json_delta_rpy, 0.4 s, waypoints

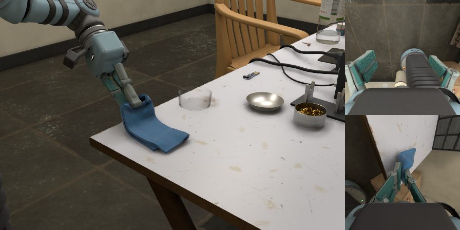R 397 -300 43, -13 -80 -59, -11 -58 81, 6. L 552 212 261, 0 0 -100, 0 -100 0, 120. Camera -106 -857 395, 66 59 -45, 67 -74 0

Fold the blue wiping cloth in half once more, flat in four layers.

{"right": {"position": {"x": -3.5, "y": -21.2, "z": 37.5}, "rotation": {"roll": -6.8, "pitch": 1.5, "yaw": 0.5}, "grip": 0.04}, "left": {"position": {"x": -0.4, "y": -0.1, "z": -0.1}, "rotation": {"roll": 0.0, "pitch": -0.1, "yaw": 0.0}}}
